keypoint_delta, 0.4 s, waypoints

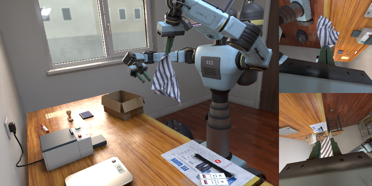R 16 256 1078, 46 55 -70, 84 0 54, 33. L 119 75 856, -16 92 35, -92 -1 -39, 2. Camera 510, -3 30 96, 100 9 0

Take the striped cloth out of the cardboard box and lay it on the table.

R498516475520488501508488499 L488504508527508495521508481
